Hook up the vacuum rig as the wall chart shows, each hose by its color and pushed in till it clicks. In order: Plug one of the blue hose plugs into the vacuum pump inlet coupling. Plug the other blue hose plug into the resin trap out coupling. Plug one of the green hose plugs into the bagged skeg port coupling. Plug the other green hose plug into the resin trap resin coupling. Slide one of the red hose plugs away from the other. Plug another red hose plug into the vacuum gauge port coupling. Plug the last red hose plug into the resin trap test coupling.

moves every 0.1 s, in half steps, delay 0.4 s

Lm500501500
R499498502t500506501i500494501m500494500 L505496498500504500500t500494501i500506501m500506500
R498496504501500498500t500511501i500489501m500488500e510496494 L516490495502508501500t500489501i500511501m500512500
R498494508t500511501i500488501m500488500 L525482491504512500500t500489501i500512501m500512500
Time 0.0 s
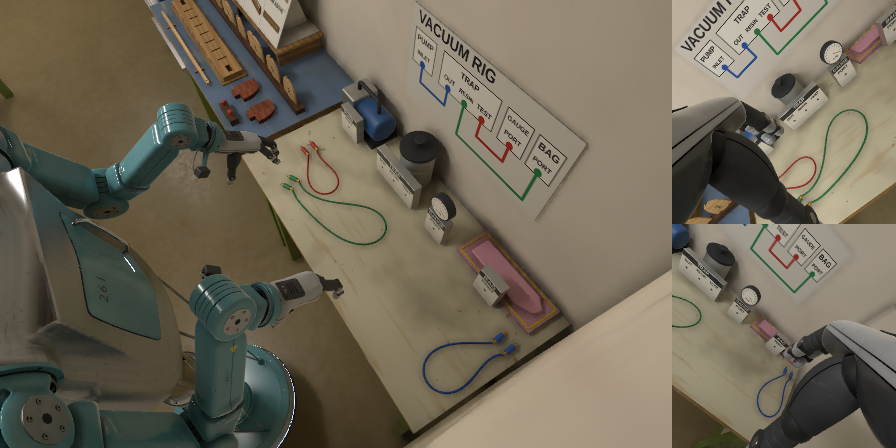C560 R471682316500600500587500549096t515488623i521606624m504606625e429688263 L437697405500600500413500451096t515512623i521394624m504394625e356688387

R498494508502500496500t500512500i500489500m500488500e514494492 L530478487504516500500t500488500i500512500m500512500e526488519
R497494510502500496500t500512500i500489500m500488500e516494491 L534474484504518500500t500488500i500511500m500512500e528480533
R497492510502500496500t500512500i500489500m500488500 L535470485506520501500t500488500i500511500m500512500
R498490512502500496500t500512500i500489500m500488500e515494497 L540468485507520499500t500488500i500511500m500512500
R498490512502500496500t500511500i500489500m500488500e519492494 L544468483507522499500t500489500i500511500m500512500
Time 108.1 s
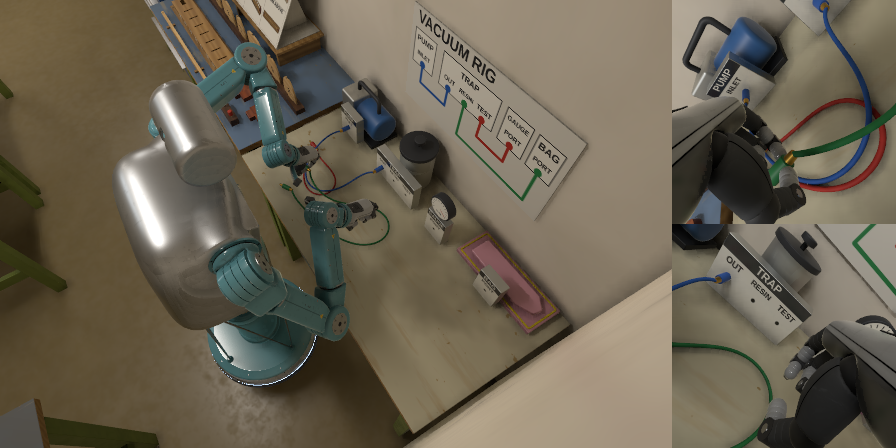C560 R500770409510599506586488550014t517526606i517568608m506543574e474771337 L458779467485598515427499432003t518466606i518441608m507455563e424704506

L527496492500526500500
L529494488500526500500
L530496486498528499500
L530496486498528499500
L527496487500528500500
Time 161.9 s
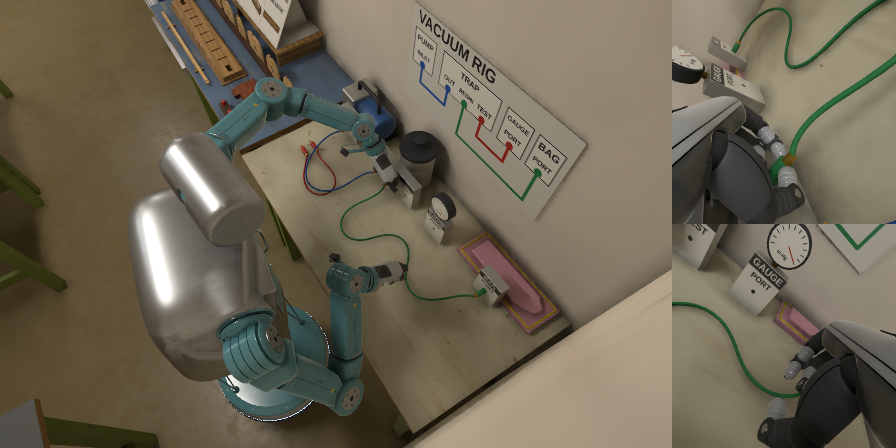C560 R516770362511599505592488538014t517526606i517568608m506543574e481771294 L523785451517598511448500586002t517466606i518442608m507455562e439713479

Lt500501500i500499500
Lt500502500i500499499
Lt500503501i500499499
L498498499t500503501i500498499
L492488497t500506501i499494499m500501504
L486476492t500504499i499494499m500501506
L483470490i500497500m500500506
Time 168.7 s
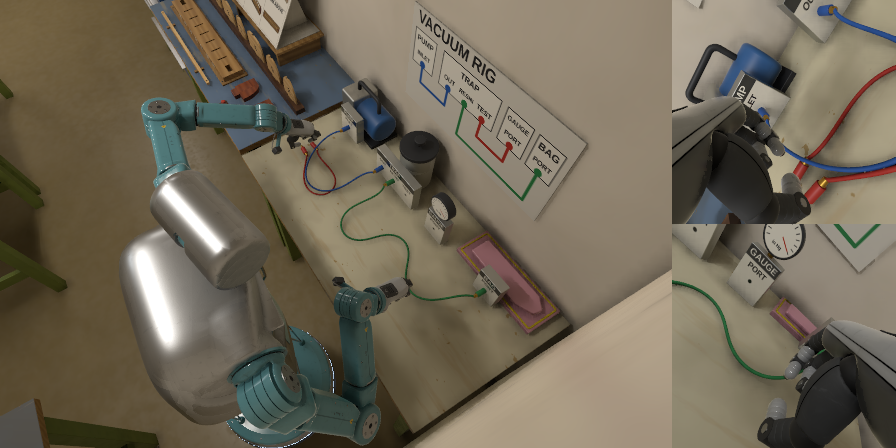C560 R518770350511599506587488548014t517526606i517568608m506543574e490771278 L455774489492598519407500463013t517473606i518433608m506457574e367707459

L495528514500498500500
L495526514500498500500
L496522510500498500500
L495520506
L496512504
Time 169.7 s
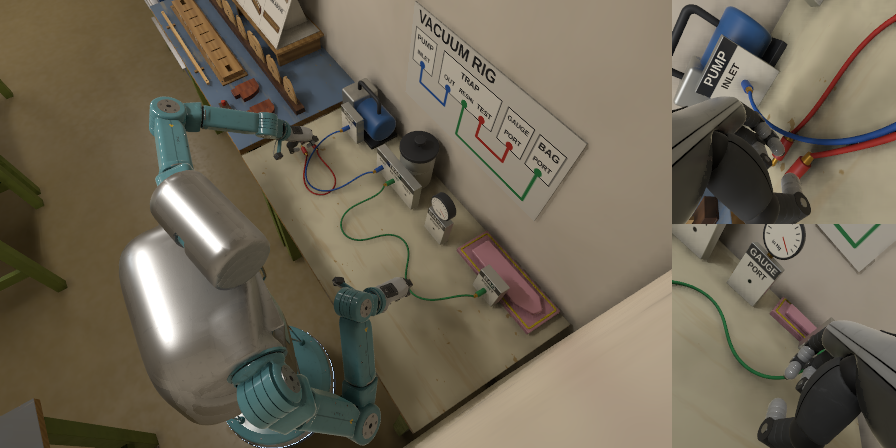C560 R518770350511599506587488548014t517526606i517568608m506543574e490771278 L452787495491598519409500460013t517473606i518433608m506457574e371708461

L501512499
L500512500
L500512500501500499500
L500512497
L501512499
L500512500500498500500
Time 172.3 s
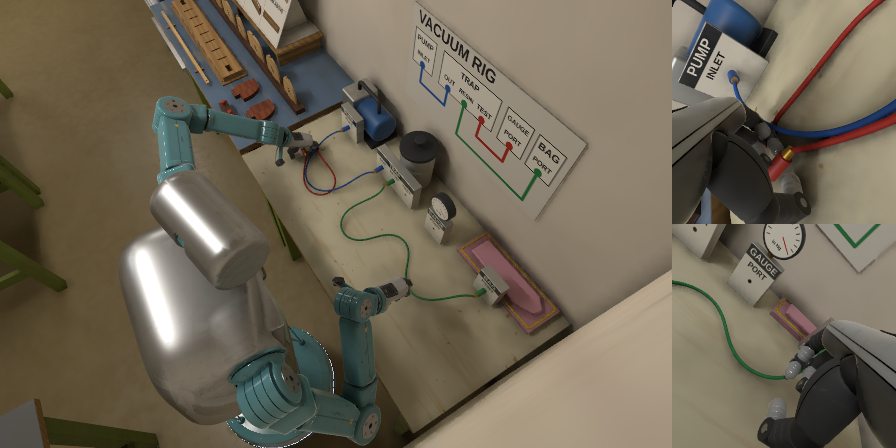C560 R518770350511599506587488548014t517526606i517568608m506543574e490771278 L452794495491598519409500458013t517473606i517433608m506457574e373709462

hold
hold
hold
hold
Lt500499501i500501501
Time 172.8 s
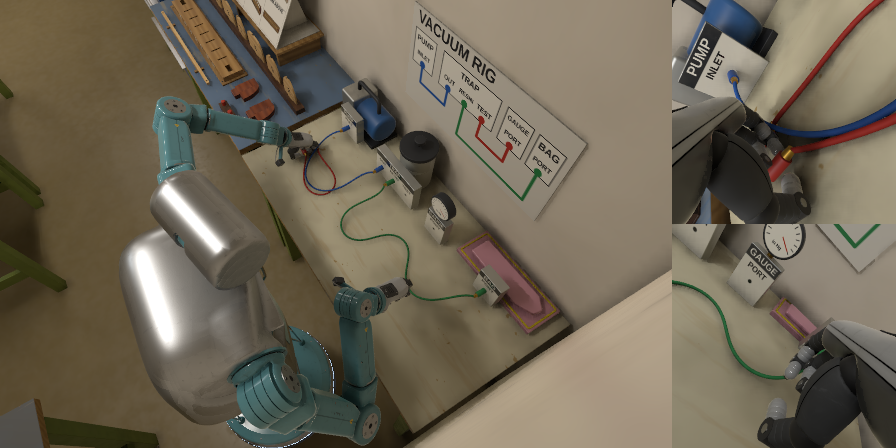C560 R518770350511599506587488548014t517526606i517568608m506543574e490771278 L452794495492598519409500458013t517473606i517433607m506457574e373709462

Lt500495500i500505500
Lt500495500
L499502501i501505500
Li501505500
Lt500499500i501505500
Lt500502500i500501500
Lt500499499i500503499m500500499
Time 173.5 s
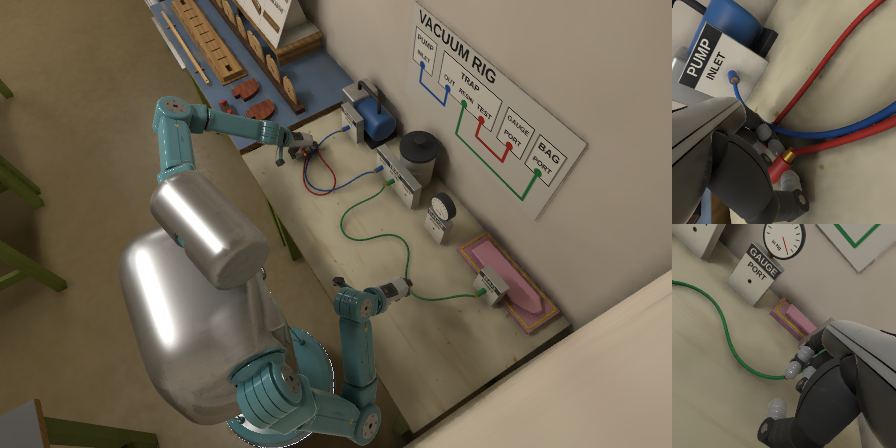C560 R518770350511599506587488548014t517526606i517568608m506543574e490771278 L452794495492598519409500458007t517469606i518437608m506457574e373709462

Lt500497498i500504498m501500497
hold
Lt501497499m500500497
Lm500500497
Lt500499500i500503500m500500497
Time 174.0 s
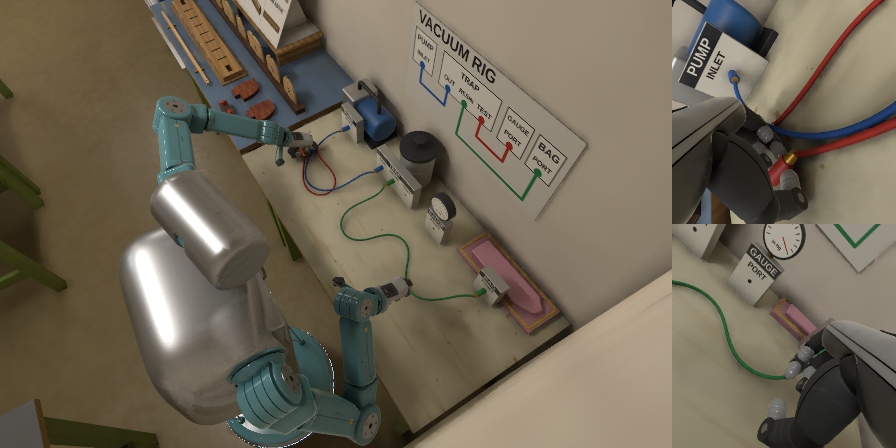C560 R518770350511599506587488548014t517526606i517568608m506543574e490771278 L452794495492598519409500458005t517469606i518440608m506457574e373709462

Lm500500497
hold
Lt500498499
Li501504499
Lt500497499
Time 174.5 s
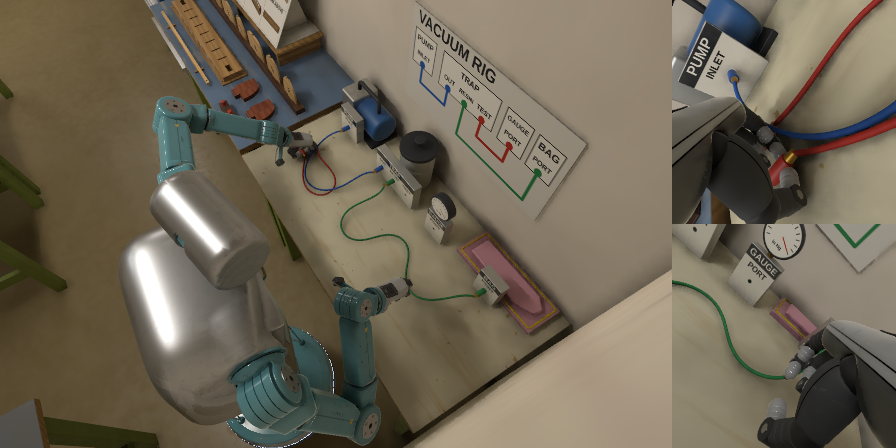C560 R518770350511599506587488548014t517526606i517568608m506543574e490771278 L452794495491598519409500458003t518467606i518441608m506457569e373709462

L500498500i501505498
L499494499t500496498m500499499
L499490499t500497499i500504499
L496490499t500498499
L493490499m500500501
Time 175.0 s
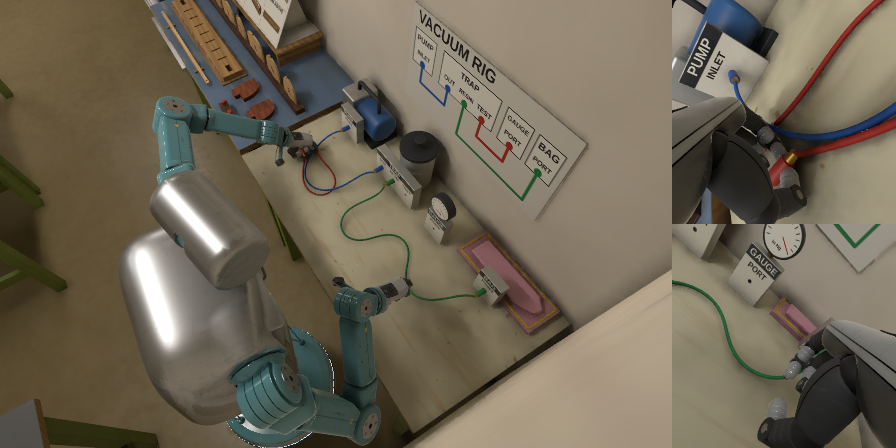C560 R518770350511599506587488548014t517526606i517568608m506543574e490771278 L452794495492598519409500458003t518467606i518441608m506457567e373709462

L491492498
L491496495
L490498496
L489498498
L488496495500498500500
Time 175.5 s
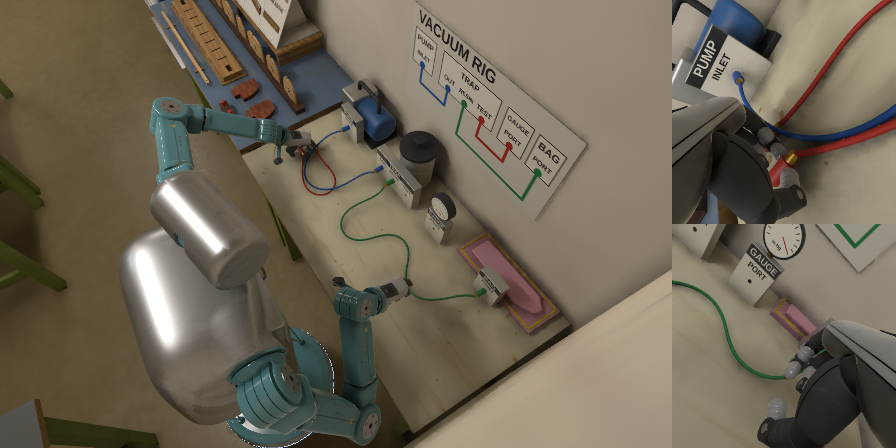C560 R518770350511599506587488548014t517526606i517568608m506543574e490771278 L450792495491598519409500458004t518467607i518441609m506456567e371709461

L488498495
L490498496
L490498496499498501500
L488498495
L488498495
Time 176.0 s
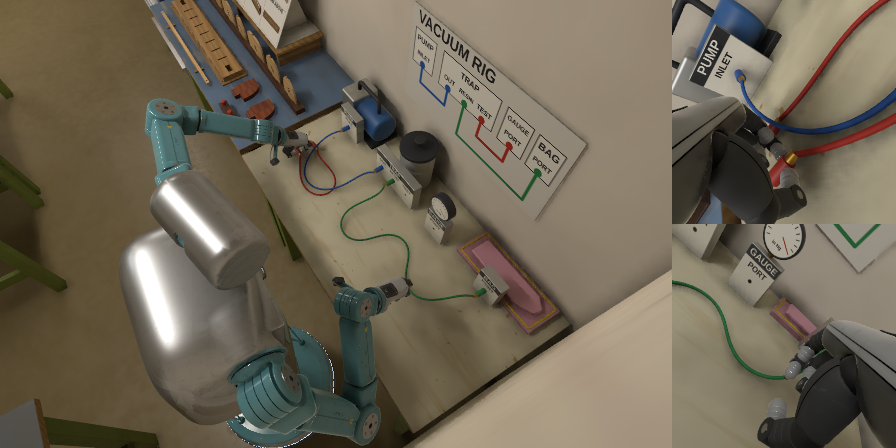C560 R518770350511599506587488548014t517526606i517568608m506543574e490771278 L448791493491598519410500457004t518467607i518441609m506456567e368709460

L489500498
L489500498500498500500
L490500496
L488500495
L487502496
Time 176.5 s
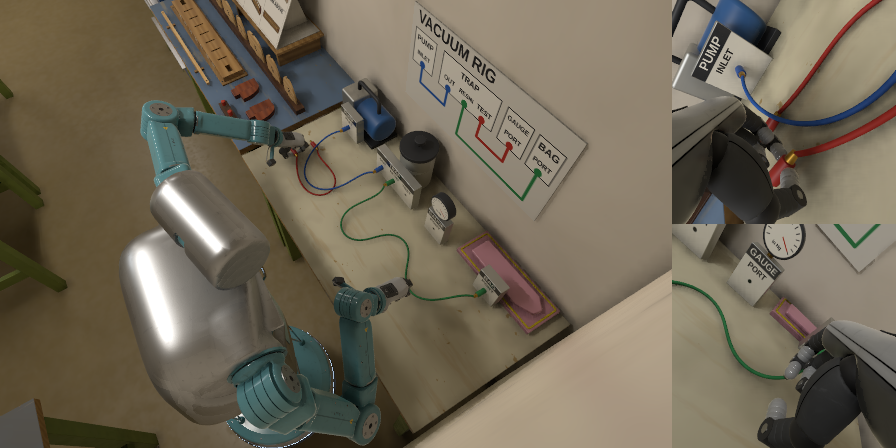C560 R518770350511599506587488548014t517526606i517568608m506543574e490771278 L445790492491598519410500456004t518467607i518441609m506456567e365709458

L489502498500498500500
L490502496
L490500496
L488500495500498500500
L490502496
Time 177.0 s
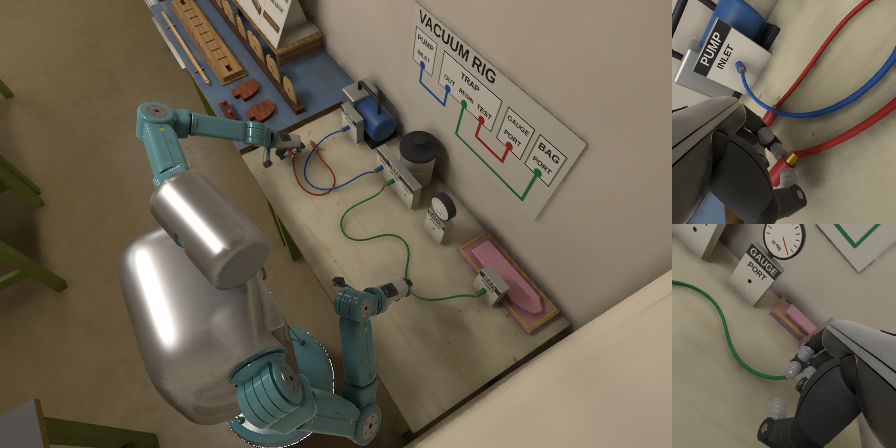C560 R518770350511599506587488548014t517526606i517568608m506543574e490771278 L442791491490598519411500455004t518467607i518441609m506456567e362709457

L490502496
L489502498
L487502496500498500500
L488502495
L490502496
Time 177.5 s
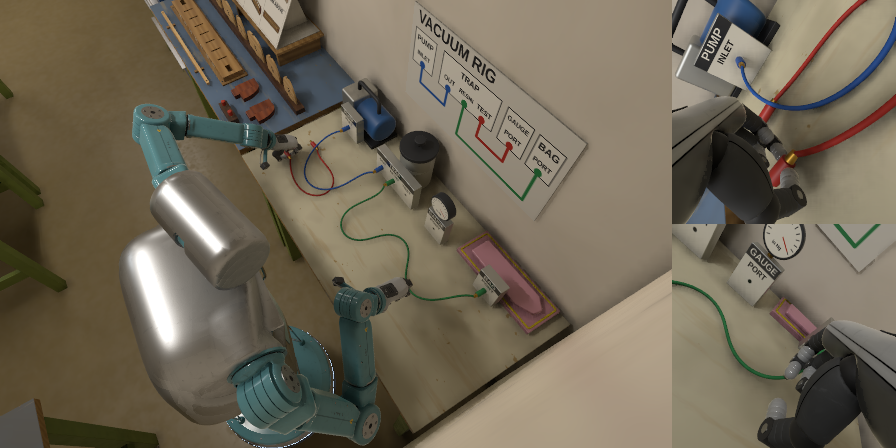C560 R518770350511599506587488548014t517526606i517568608m506543574e490771278 L439791490490598519411500454004t518467607i518441609m506456567e360709456

L489504498500498500500
L490506496
L493508496
L497510497
L499510499
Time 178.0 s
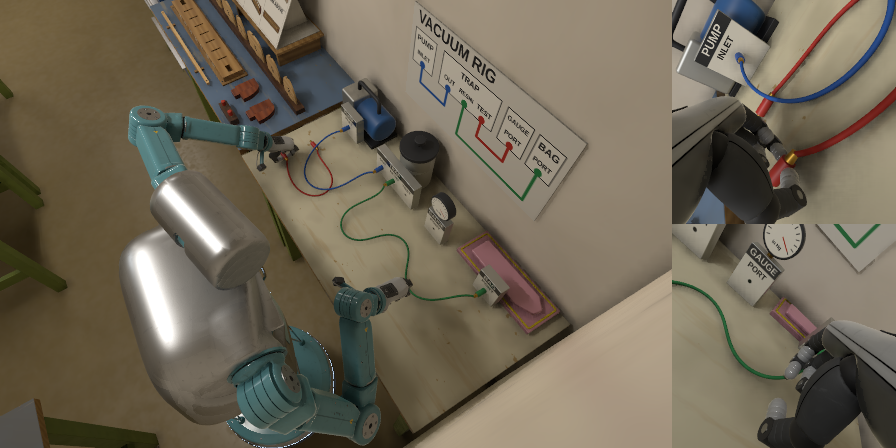C560 R518770350511599506587488548014t517526606i517568608m506543574e490771278 L436791489490598519412500453004t518467607i518441609m506456567e357709454

L499508499
hold
hold
Li500502499m500500501
L499500501t500499500i500501500m500500501
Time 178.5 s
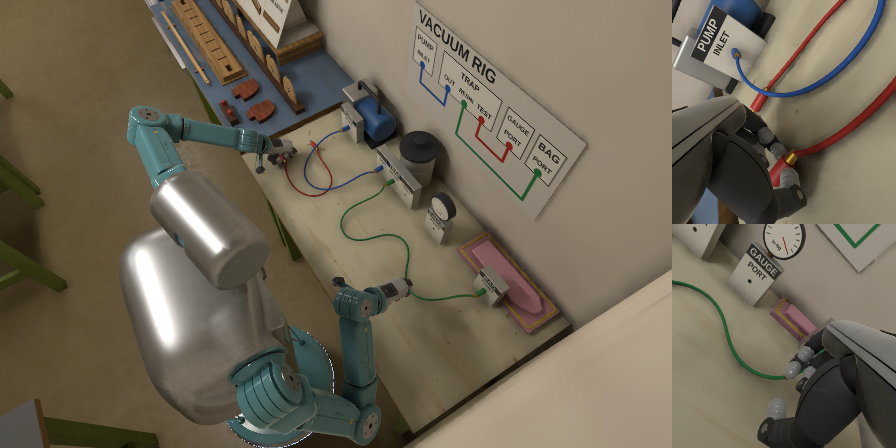C560 R518770350511599506587488548014t517526606i517568608m506543574e490771278 L435794489490598518412500452004t518467607i518441609m506456567e357709454

Lt500501500i500499500m500500499
Lt500502500i500499500m500500499
Lt500503501i500498500
L500498500t500503501i500497500
L500488500t500506501i499491500m500500502
L501478501t500504500i499493499m500501505
L503474503t499502499i499496499m500500505
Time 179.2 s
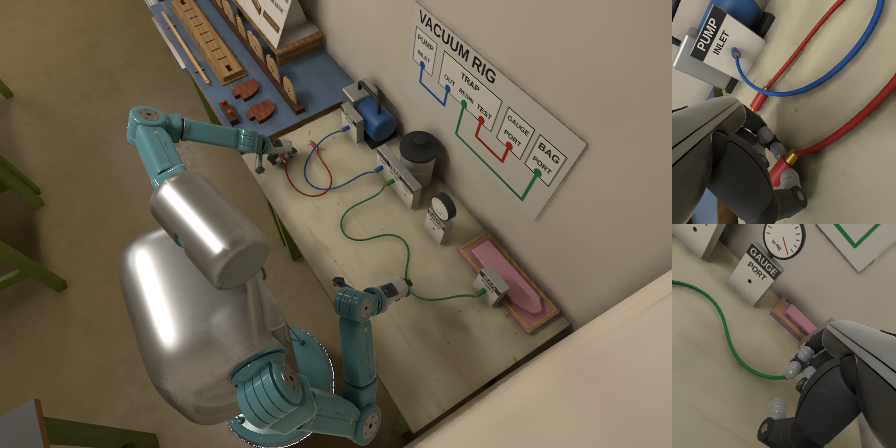C560 R518770350511599506587488548014t517526606i517568608m506543574e490771278 L434794489490598518412500452006t518469607i518440609m506456567e357709454

L504474504i500500499m500500504
L508478510t500499499m500500503
L518484516
L529488524500498500500
L538492529
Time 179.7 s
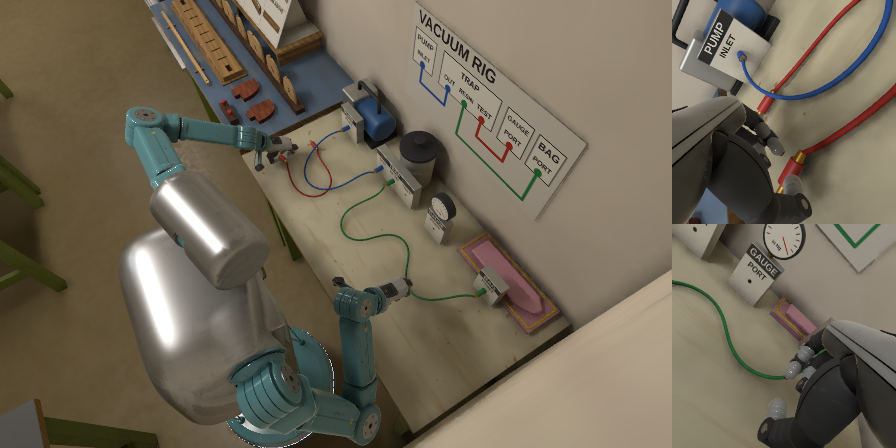C560 R518770350511599506587488548014t517526606i517568608m506543574e490771278 L435790489490598518412500452015t518474608i517432608m506457571e356708453

L543494531499498499500
L542496528499496499500
L539500525
L538504524
L536506522501498501500
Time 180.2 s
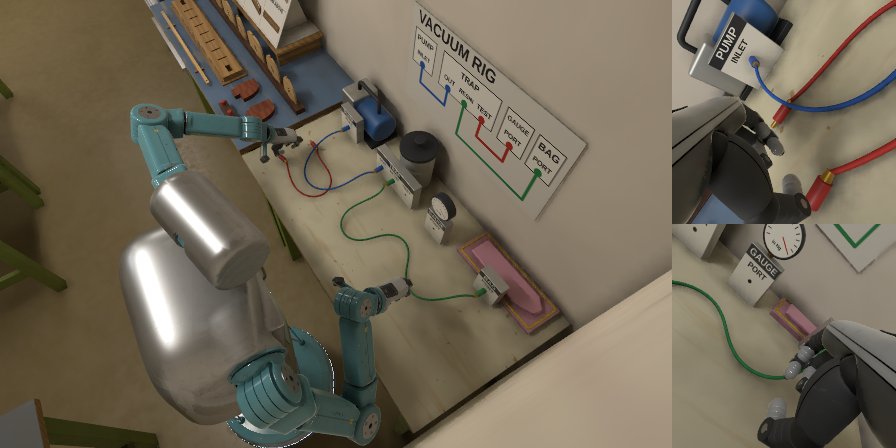C560 R518770350511599506587488548014t517526606i517568608m506543574e490771278 L440786494490598518413500452014t517474607i517432608m506457574e360708456

L534506522
L531508520
L528510517501498499500
L523510516e533496508
L520506513
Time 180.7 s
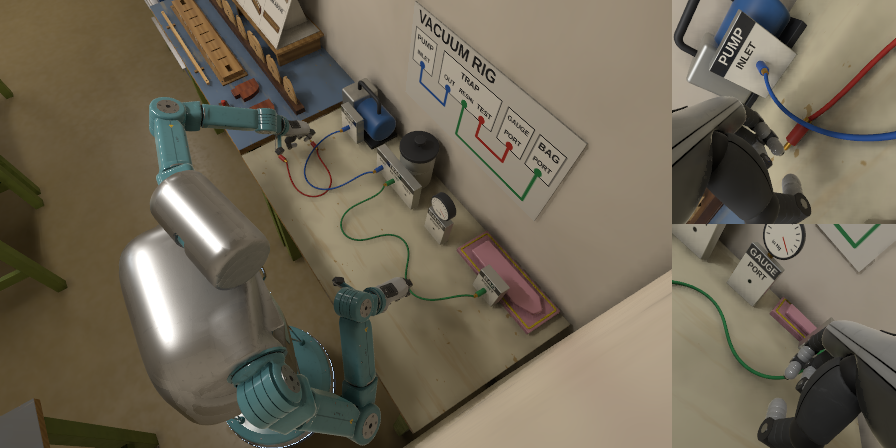C560 R518770350511599506587488548014t517526606i517568608m506543574e490771278 L451786501489598517414499450014t517473607i517432608m506457574e371708461

L513502506500500500500
hold
hold
hold
L500502500
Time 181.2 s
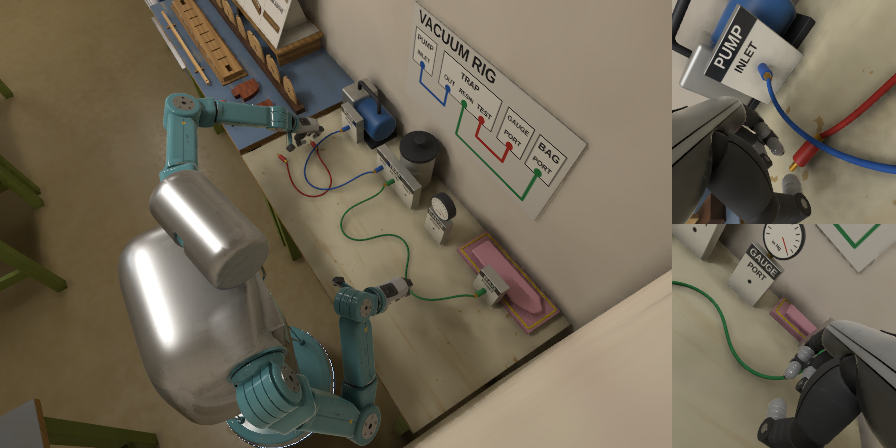C560 R518770350511599506587488548014t517526606i517568608m506543574e490770278 L458788505489598518414500448014t517473607i517432608m506457574e380708464

L504506498
L504510498
L503512500
L501512499
L503510497
L504508496
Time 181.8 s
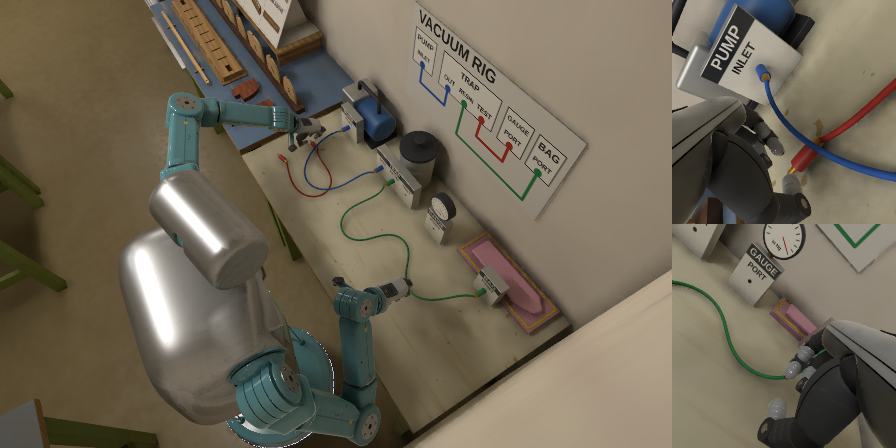C560 R518770350511599506587488548014t517526606i517568608m506543574e490770278 L459789505489598517414500449014t517473607i517432608m506457574e382708464

L504508493
L505506491
L505502491
L505500491
L505500488
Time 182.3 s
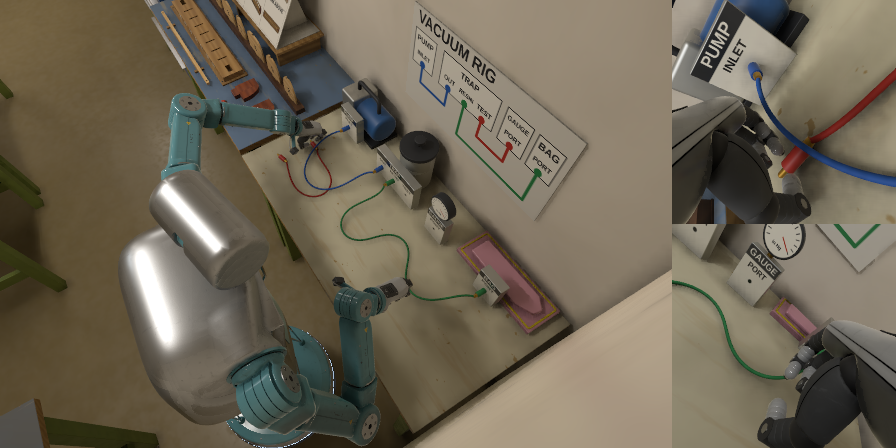C560 R518770350511599506587488548014t517526606i517568608m506543574e490770278 L459792505489598517414500448014t517473607i517432608m506457574e383709464

L505502488
L505502491
L504502493
L503502494
L501502496
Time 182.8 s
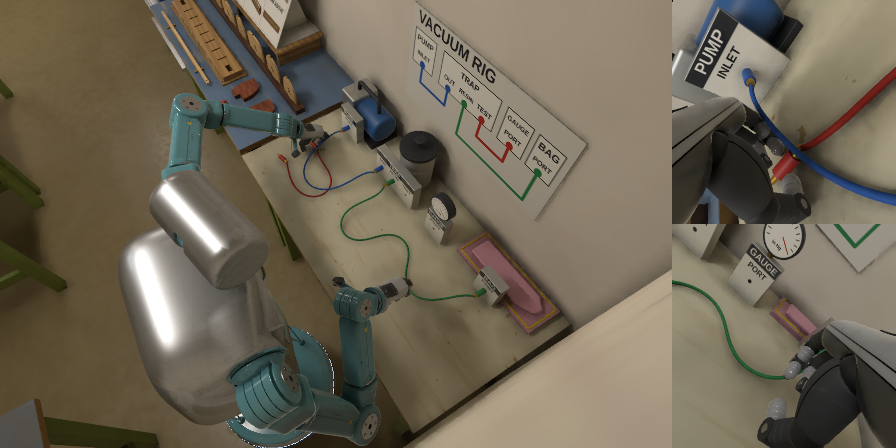C560 R518770350511599506587488548014t517526606i517568608m506543574e490770278 L461793502489598517414500448014t517473607i517432608m506457574e384710464

L503502497
L501502499
L500502500
L500502500
L500502500
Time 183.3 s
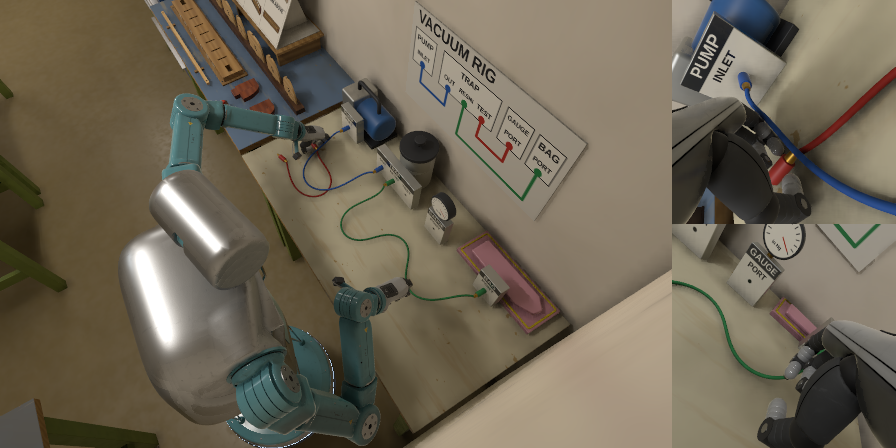C560 R518770350511599506587488548014t517526606i517568608m506543574e490770278 L462793500489598517414500448014t517473607i517432608m506457574e384710464

L500504500
hold
L500502500
L500502500
L500504500
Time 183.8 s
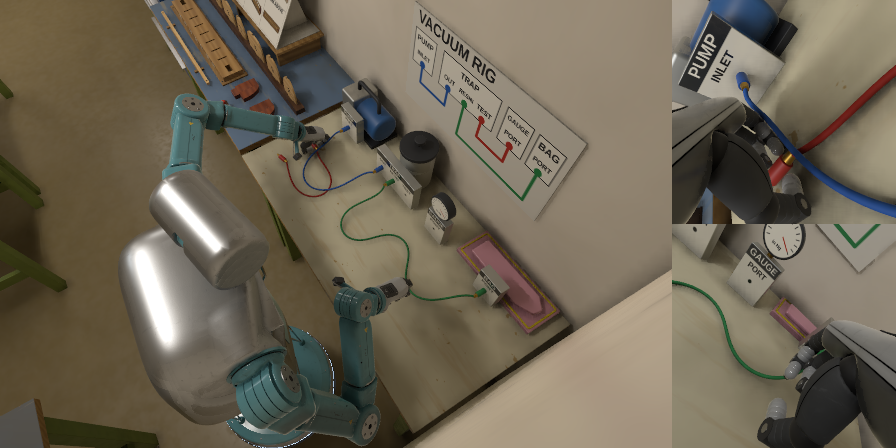C560 R518770350511599506587488548014t517526606i517568608m506543574e490770278 L462794500489598517414500448014t517473607i517432608m506457574e385710464

hold
L500500500
hold
Li500500501
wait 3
Lt500499500i500502501
Lt500495500i500505500
Li501505500
Li501505500
Lt500498500i501505500
Li500505500
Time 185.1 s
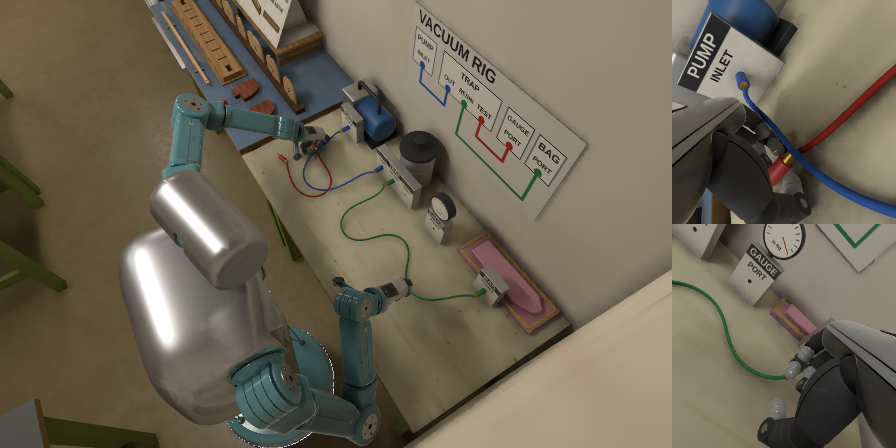C560 R518770350511599506587488548014t517526606i517568608m506543574e490770278 L462794500489598517414500448013t517473607i517433608m506457574e385710464

Lt500498500i499500500
Lt500500499i500502499
Lt501497498i501504498m500500497
hold
Lm500500497
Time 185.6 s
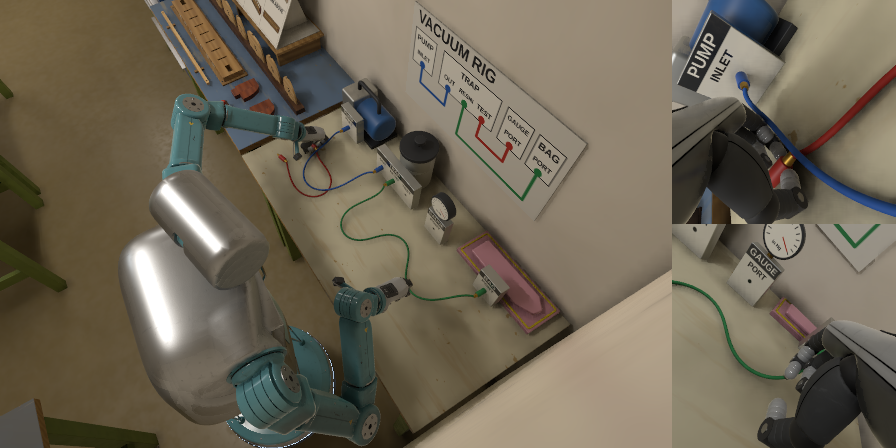C560 R518770350511599506587488548014t517526606i517568608m506543574e490770278 L462794500489598517414500448005t517468607i518440608m506457574e385710464

Lt500497499i500504499m500500497
Lm500500497
Lm500500497
L500502500
Lm500500497
hold
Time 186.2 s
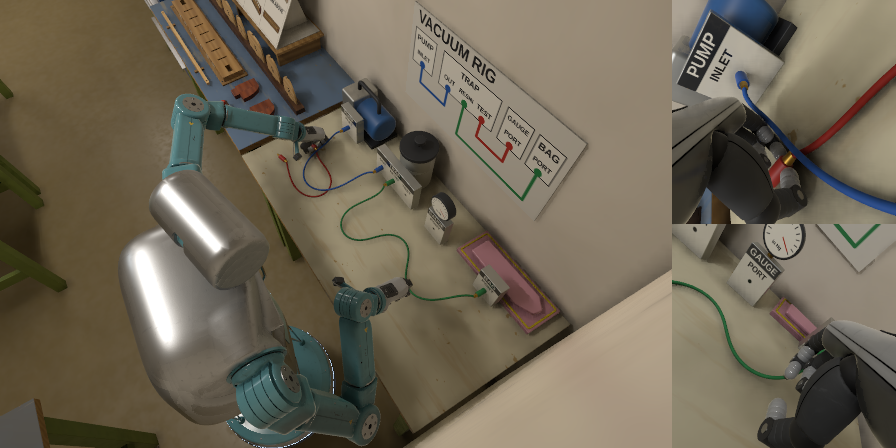C560 R518770350511599506587488548014t517526606i517568608m506543574e490770278 L462794500489598517414500448004t518468606i518441607m507457570e385710464

hold
L501498499
L501494499
L499488501
L494484503m500499499
L492484503t500498499m500499501
L487484505m500500502
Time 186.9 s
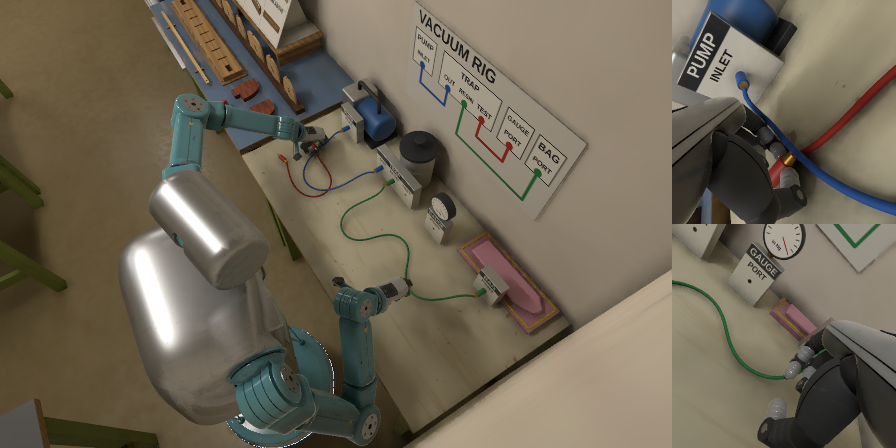C560 R518770350511599506587488548014t517526606i517568608m506543574e490770278 L462794500489598517414500448003t518467606i518441608m507457565e385710464

L485484502
L483484501m500500502
L482488499
L480490498
hold
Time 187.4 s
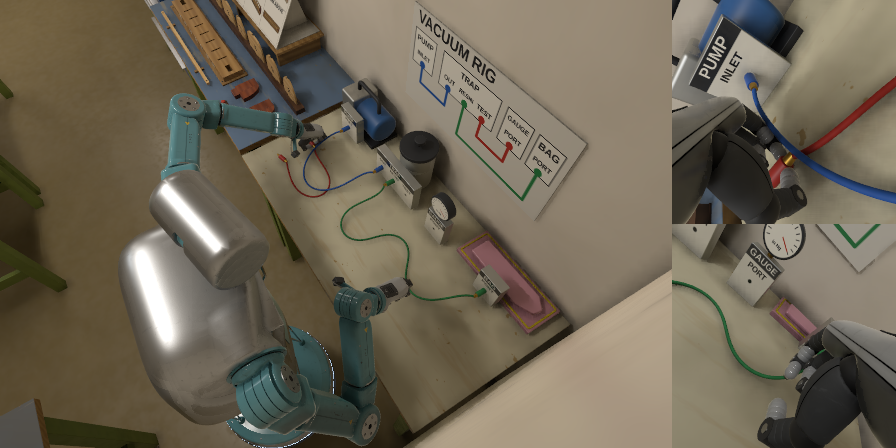C560 R518770350511599506587488548014t517526606i517568608m506543574e490770278 L460790501489598517414500448004t518467607i518441608m507456566e382709464

hold
hold
L490496493500504500500
L478490485500508500500
L472484483501510499500m500500499
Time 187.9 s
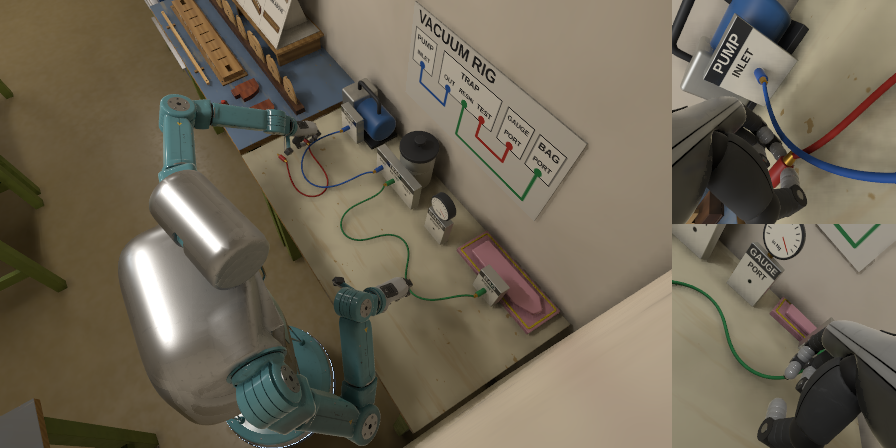C560 R518770350511599506587488548014t517526606i517568608m506543574e490770278 L456787501489598518414500448004t518467607i518441608m507456568e377708463

L472484480501512499500
L471482479500514500500
L469482475500516500500
L470484473500516500500
L472486472499518501500
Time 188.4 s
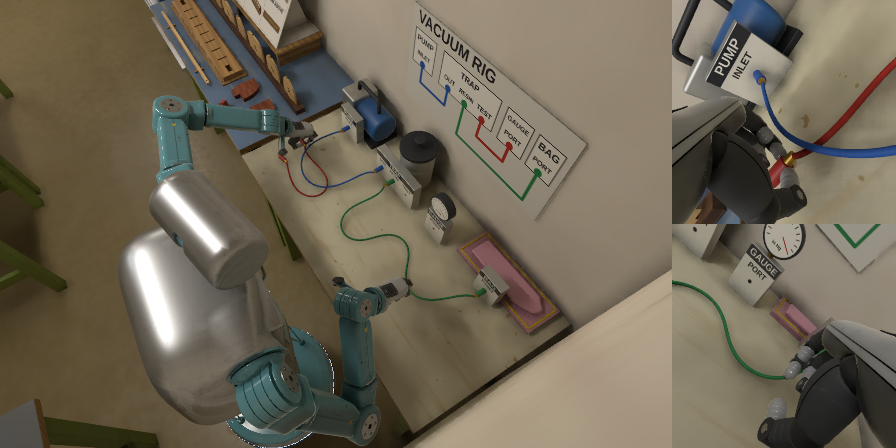C560 R518770350511599506587488548014t517526606i517568608m506543574e490770278 L452786498490598518412500453004t518467607i518441608m507456567e372708461

L473486470499520501500
L475488471500520500500
L476490470500522500500
L477490469500524500500
L480492466500524500500e469502480
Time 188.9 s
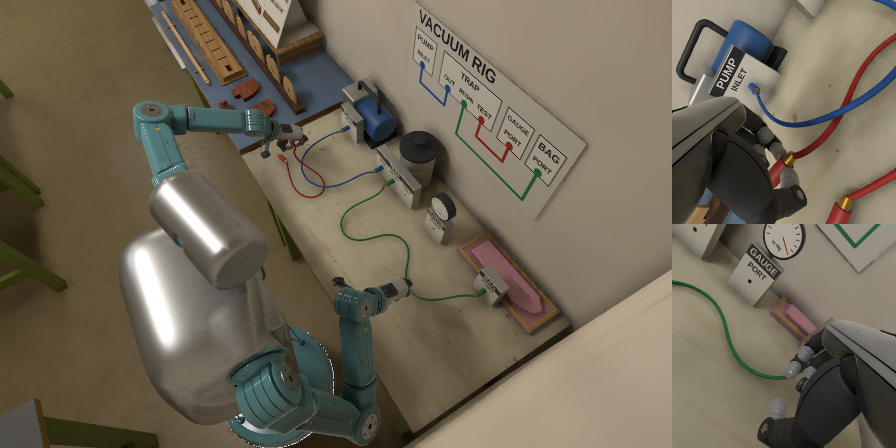C560 R518770350511599506587488548014t517526606i517568608m506543574e490770278 L444781492493598520406500466004t518467607i518441608m507456567e360707456

L481492464499526501500
L483492463497526500500
L483492460497528500500
L487490461500528500500
L492490461500528500500
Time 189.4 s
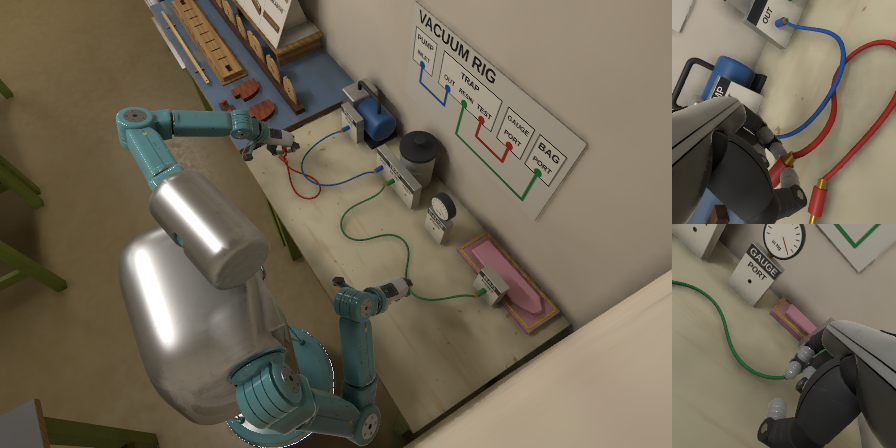C560 R518770350511599506587488548014t517526606i517568608m506543574e490770278 L438778483497598522401501486004t518467607i518441608m507456567e351706450

L497492462500528500500
L500492465500530500500
L501490466499530501500
L504488466499528501500
L510488466500528500500
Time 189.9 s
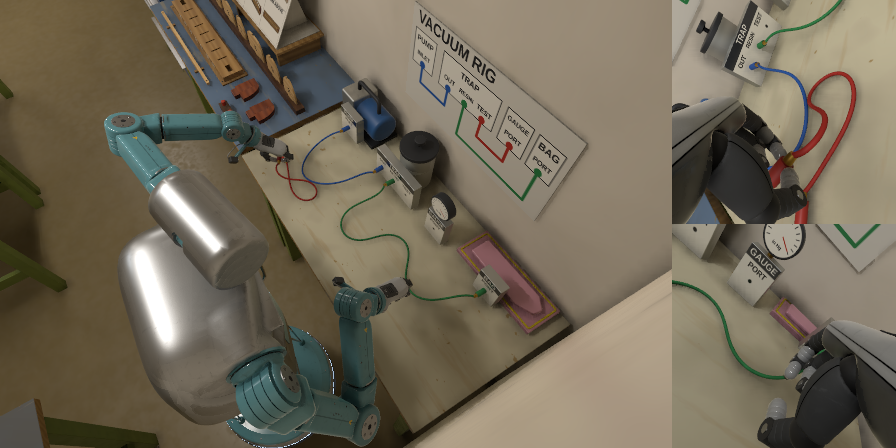C560 R518770350511599506587488548014t517526606i517568608m506543574e490770277 L435776473503598521401501511004t518467607i518441608m507456567e346706446

L511486467500528500500
L510486468500526500500e504510504
L510486468500526500500
L510486468500526500500
L513486468499524501500
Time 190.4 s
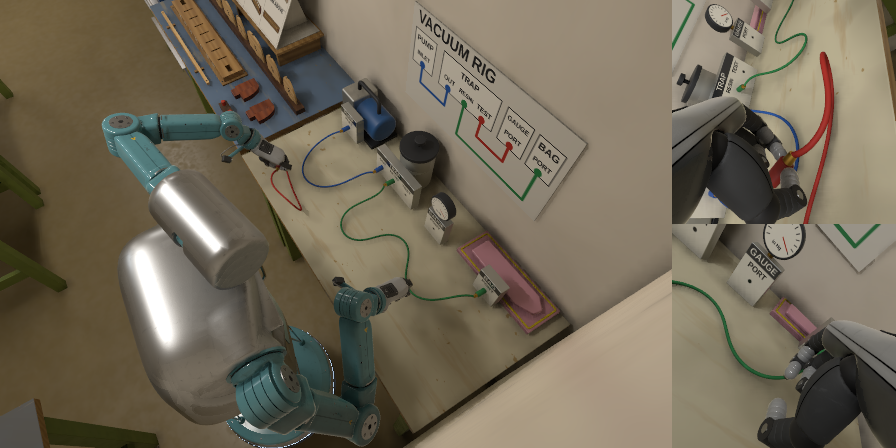C560 R518770350511599506587488548014t517526606i517568608m506543574e490770277 L436773464508598520407500537004t518467607i518441608m507456567e345705446

L513486468497524500500
L513486468499524499500
L513488471500522500500
L513488471500520500500
L512488475500520500500
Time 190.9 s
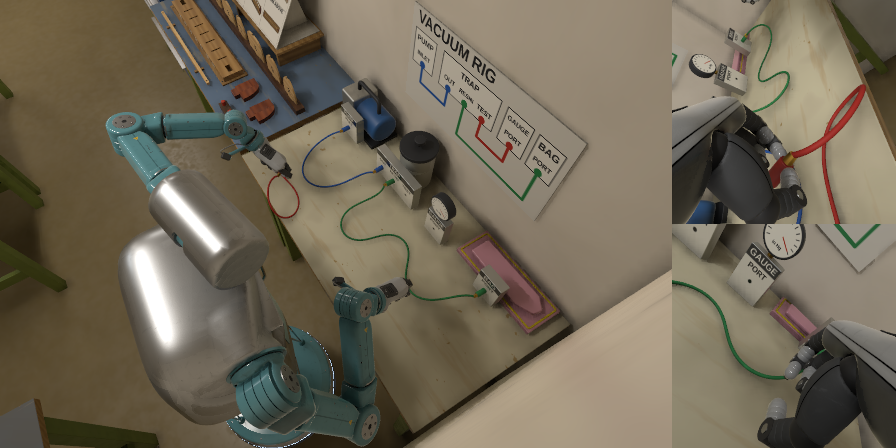C560 R518770350511599506587488548014t517526606i517568608m506543574e490770278 L439769455512598518418500558004t518467607i518441608m507456567e348707447

L512488478500518500500
L510490480500516500500
L512490481500516500500
L510490483500514500500
L509492484499512501500
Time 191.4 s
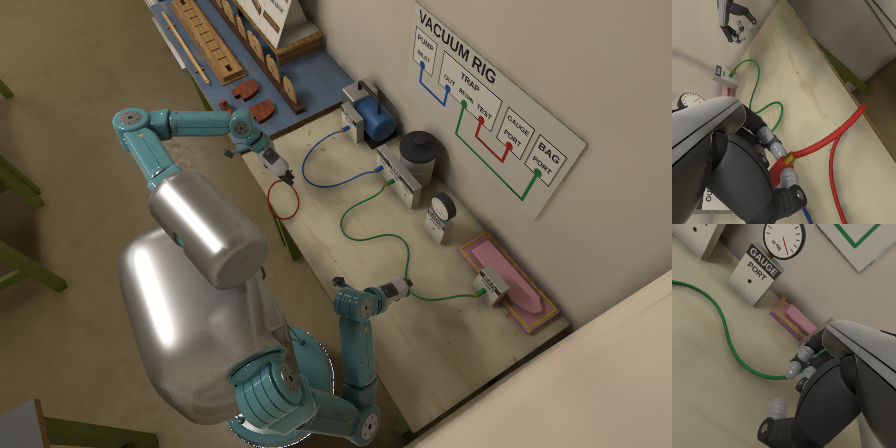C560 R518770350511599506587488548014t517526606i517568608m506543574e490770278 L443766447516598514432500573004t518467607i518441608m507456567e352706451

L505494488
L501498496500502500500
hold
hold
L504492493
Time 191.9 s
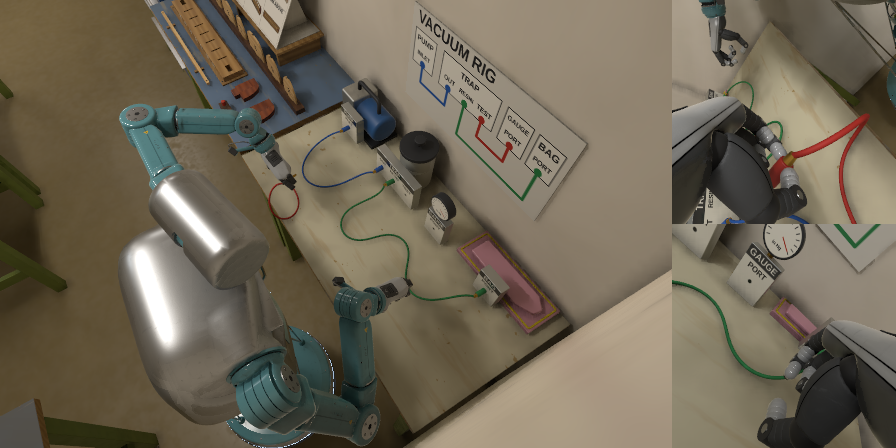C560 R518770350511599506587488548014t517526606i517568608m506543574e490770278 L445763442517598512442500582004t518467607i518441608m507456567e356706454

L508484483500502500500
L513478477500504500500
L516476477500504500500
L519474474500504500500
L520470469500504500500
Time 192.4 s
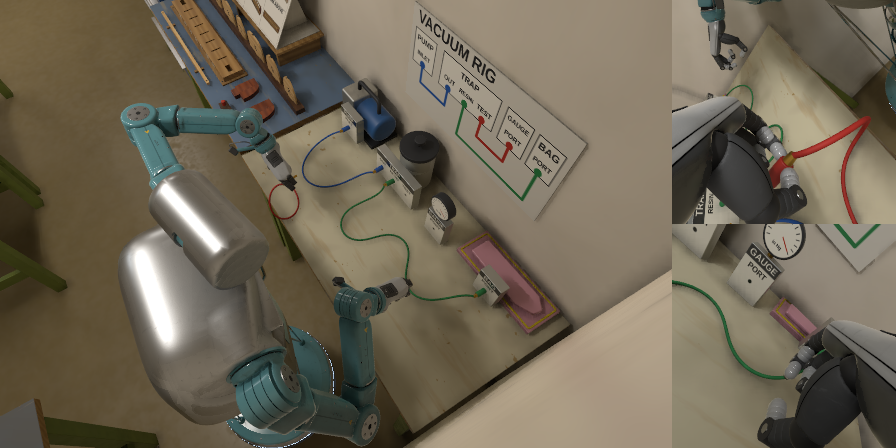C560 R518770350511599506587488548014t517526606i517568608m506543574e490770278 L446762441517598512443500582004t518467607i518441608m507456567e356706454

L522468464500504500500
L525470463500504500500
L527472462497504500500
L526470459499504499500
L526472456500504500500
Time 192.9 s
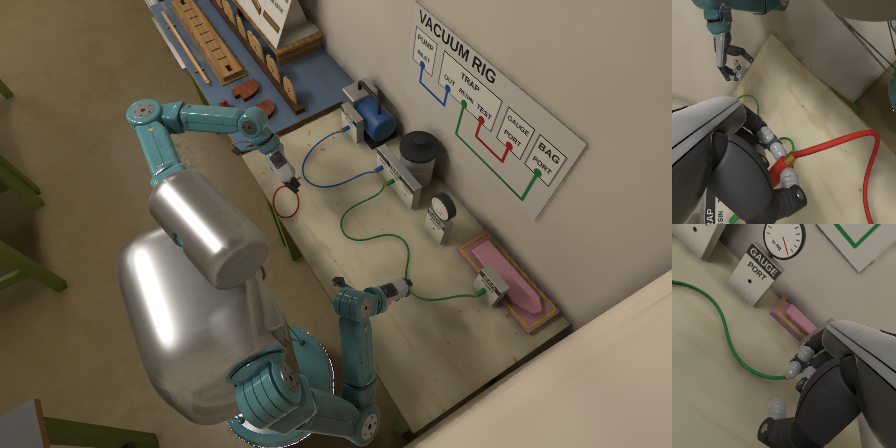C560 R518770350511599506587488548014t517526606i517568608m506543574e490770278 L450756434518598511446500584004t518467607i518441608m507456567e361705456

L530476455500504500500
L532482453
L533486452
L535492453
L535498456e563484508
